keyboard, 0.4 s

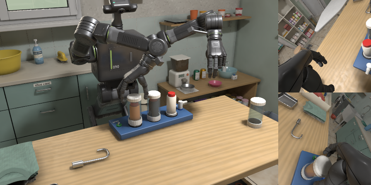R -34 422 954, 0 100 0, -99 0 -15, 79, tips 15 0 124, 24 94 126, 6 94 126, -10 41 66, -21 39 59. L 300 363 1068, 0 100 0, 10 0 100, 60, tips 15 -10 124, 23 -84 126, 6 -84 125, -10 -40 66, -21 -39 60. Camera 576, -1 39 92, 100 3 0

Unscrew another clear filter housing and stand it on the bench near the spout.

R> f7 e23
